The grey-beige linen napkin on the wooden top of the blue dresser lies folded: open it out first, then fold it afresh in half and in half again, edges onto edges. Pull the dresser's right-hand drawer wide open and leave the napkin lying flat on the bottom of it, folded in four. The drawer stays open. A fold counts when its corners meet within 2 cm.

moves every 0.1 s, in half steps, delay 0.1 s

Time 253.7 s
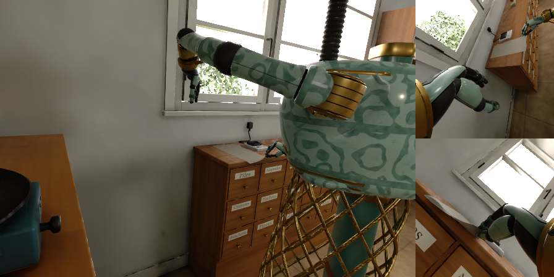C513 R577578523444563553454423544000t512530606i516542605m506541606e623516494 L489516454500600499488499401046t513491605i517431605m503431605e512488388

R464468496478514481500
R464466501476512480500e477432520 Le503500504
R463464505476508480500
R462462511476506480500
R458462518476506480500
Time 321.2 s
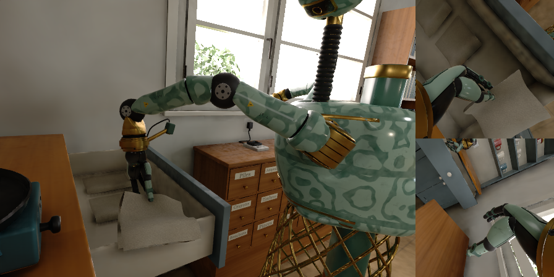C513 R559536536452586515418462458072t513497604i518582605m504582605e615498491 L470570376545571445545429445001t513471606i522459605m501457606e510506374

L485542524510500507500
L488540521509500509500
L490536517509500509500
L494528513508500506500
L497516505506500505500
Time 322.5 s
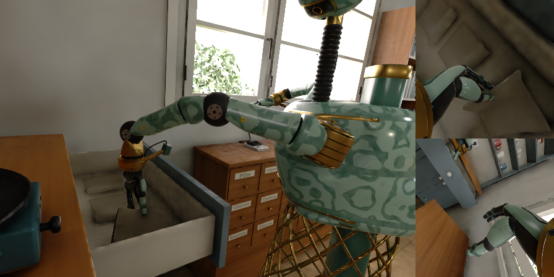C513 R559536536452586515418462458072t513497604i518582605m504582605e615498491 L465583384538580453551440438001t513471606i522459605m501456606e507515375

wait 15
L494504504505496504500
L487508509509492509500
L485512508511490510500
L489514506513490510500
L491516505512490512500
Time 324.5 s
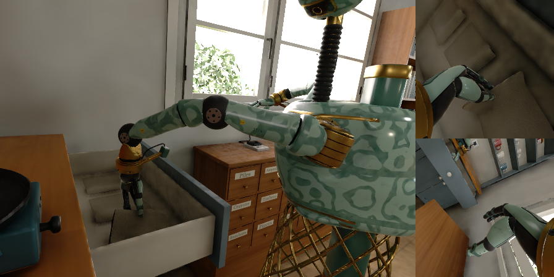C513 R559536536452586515418462458072t513497604i518582605m504582605e615498491 L462585387536585461558447438001t513471606i522459605m501456606e507517375

L492516503512492512500
L493514501510494511500
L496514498509494509500
L499508497
L501502498
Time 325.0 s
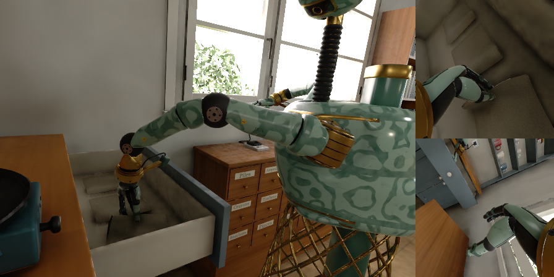C513 R559536536452586515418462458072t513497604i518582605m504582605e615498491 L459590388530591472566459437001t513471606i522459605m501456606e506515372

hold
hold
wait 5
L499502502501500503500
L495502506503500504500
L494502508505500504500
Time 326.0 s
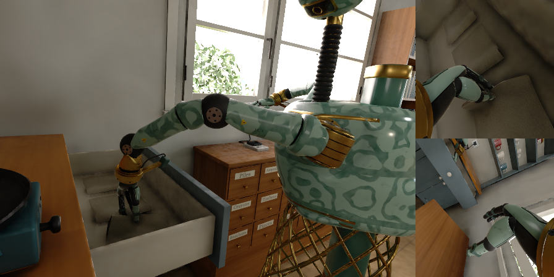C513 R559536536452586515418462458072t513497604i518582605m504582605e615498491 L458590388529592472567460437001t513471606i522459605m501456606e506516372

L495502506504498506500
hold
hold
hold
L498500499501502498500t501478492i494508496m502507496
L495500502t500491496i496499499m502498498
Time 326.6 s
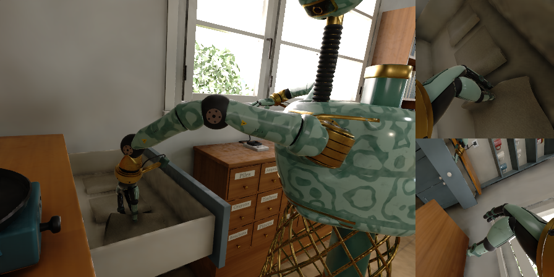C513 R559536536452586515418462458072t513497604i518582605m504582605e615498491 L457590390527593474568463437001t513471606i522459605m501456606e506516372

L496502503t500506498i496486500m501488499
L496500503502500501500t500512499i499482501m501487500
L497498501504500502500t500514499i499482499m502484499
L499498502503500504500t500509500i499490500m501491500
L499496502504500506500
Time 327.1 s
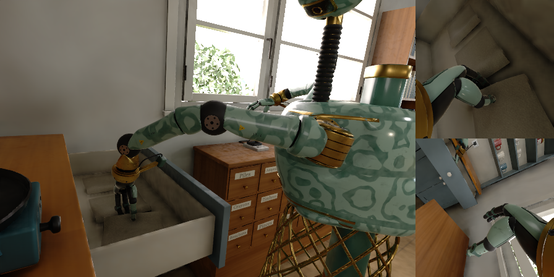C513 R559536536452586515418462458072t513497604i518582605m504582605e615498491 L455590391527593475567463436023t512479605i518442606m503443606e506519372

L499492502506500507500
L501488503506500505500i500501500
L499482502506500505500m500501500
L501470498505500504500
L504456495500500500500
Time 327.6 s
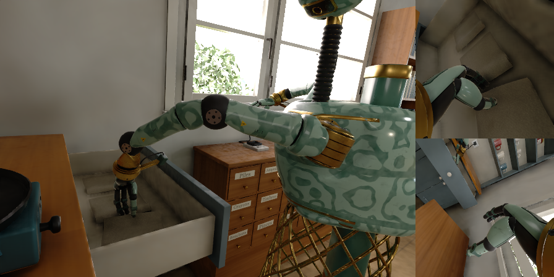C513 R559536536452586515418462458072t513497604i518582605m504582605e615498491 L454588392522595480569470434031t513483604i517439605m503439605e506515371

L513442486493504492500
L522434477486510487500
L527438471482512483500
L530448468478512481500
L531462466478512481500
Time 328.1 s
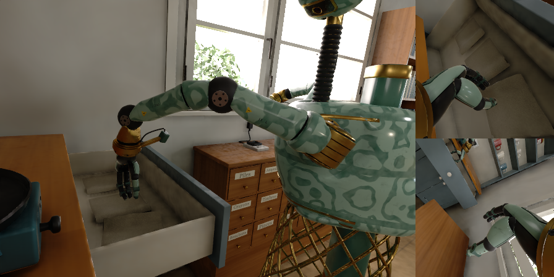C513 R559536536452586515418462458072t513497604i518582605m504582605e615498491 L458572388528591470562459433030t513482604i517439605m504440605e509507371

L531472466478512481500
L531478466478510481500
L532484464479510484500
L531490466483510485500
L527494471486508487500
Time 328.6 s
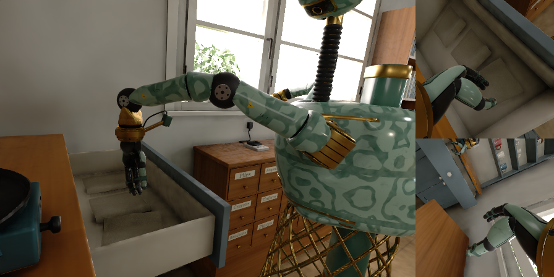C513 R559536536452586515418462458072t513497604i518582605m504582605e615498491 L466564378538577449547436438030t513482604i517439605m504440605e510505373

L516496481491504491500
hold
hold
hold
hold
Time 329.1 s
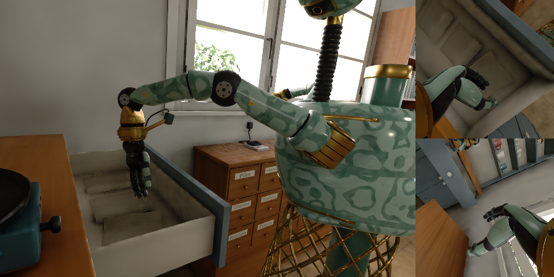C513 R559536536452586515418462458072t513497604i518582605m504582605e615498491 L469562374541571442540429442030t513482604i517439605m504440605e510504373

Le497506488
Le495508478
L504502497e493510477
Le495510478
Le494514480
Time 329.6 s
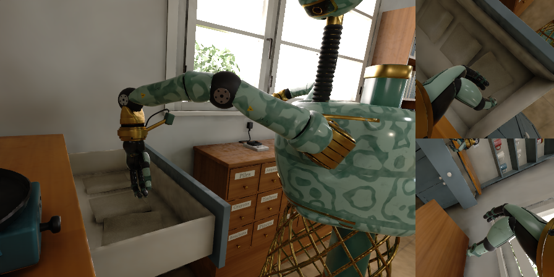C513 R559536536452586515418462458072t513497604i518582605m504582605e615498491 L470563374541571442540429442030t513482604i517439605m504440605e510505369

Le495516482
L504500497497504505500e498506481
L509502495491510514500
L516502494486514520500
L518502495483516523500
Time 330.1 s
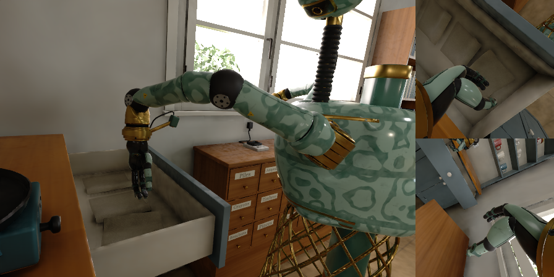C513 R559536536452586515418462458072t513497604i518582605m504582605e615498491 L470563374533570437542429443030t513482604i517439605m504440605e510504362

L518504495483516523500
L516504494485518524500
L514504493485518522500
L514504493485516522500
L516506494483516523500
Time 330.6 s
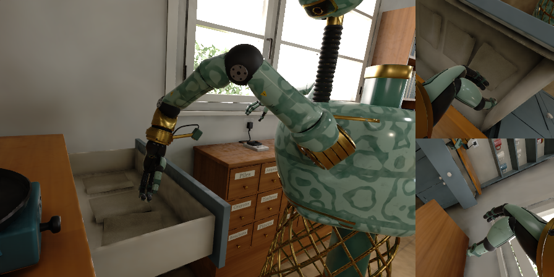C513 R559536536452586515418462458072t513497604i518582605m504582605e615498491 L473564372506564423549431447030t513482604i517439605m504440605e516493362

L517506492483516523500
L517504492485516522500e519480526
L514504493486516520500
L512506493486514520500
L512506493488512516500
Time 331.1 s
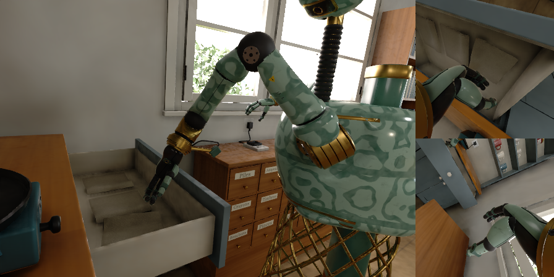C513 R559536536452586515418462458072t513497604i518582605m504582605e615498491 L476565371481549415555434449030t513482604i517439605m504440605e523486370

L511504496492510512500
L506502496497504507500
L502500496
hold
hold
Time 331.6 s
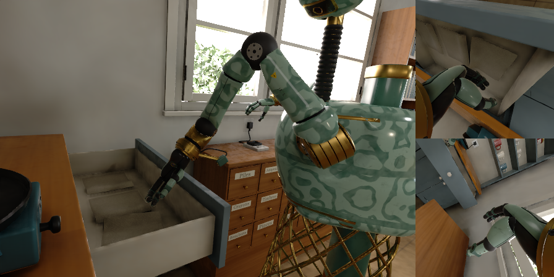C513 R559536536452586515418462458072t513497604i518582605m504582605e615498491 L477565370472543414558436449030t513482604i517439605m504440605e525485375

L506462496
L509422495
L510412493e543466460
L510416493498500499500e537474460
L508428493
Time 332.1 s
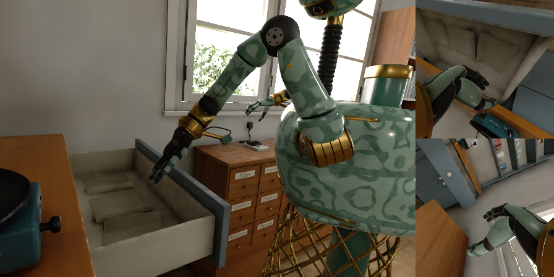C513 R559536536452586515418462458072t513497604i518582605m504582605e615498491 L479549370472543414558436449030t513482604i517439605m504440605e533479369

L505442494
L504466497
hold
hold
hold
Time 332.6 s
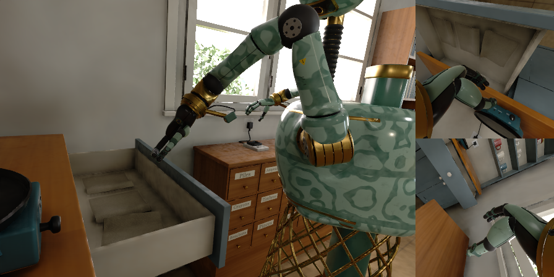C513 R559536536452586515418462458072t513497604i518582605m504582605e615498491 L480539369472543414557436449030t513482604i517439605m504440605e538475364

hold
hold
hold
hold
hold
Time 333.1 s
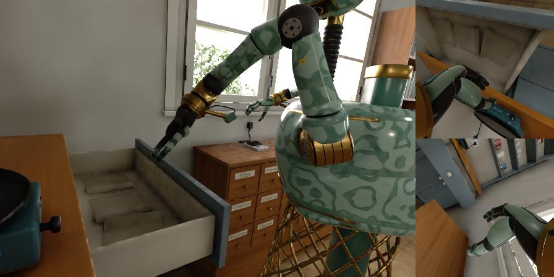C513 R559536536452586515418462458072t513497604i518582605m504582605e615498491 L480539369472543414557436449030t513482604i517439605m504440605e538475364

hold
hold
hold
hold
hold
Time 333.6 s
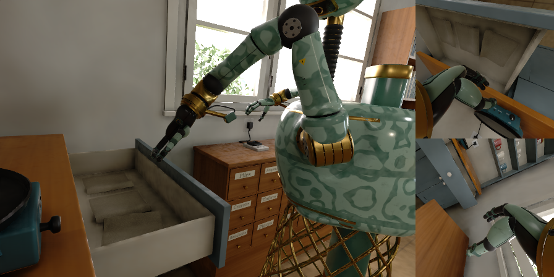C513 R559536536452586515418462458072t513497604i518582605m504582605e615498491 L480539369472543414557436449030t513482604i517439605m504440605e538475364

done
